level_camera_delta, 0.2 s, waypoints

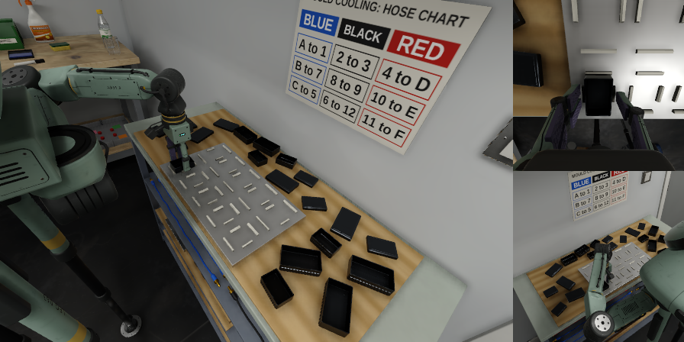R -208 492 602, 0 100 0, 62 0 -79, 59. Base. Camera 1392, 5 65 76, 100 -7 0

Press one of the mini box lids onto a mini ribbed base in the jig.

R500499500500500500499 B500500500
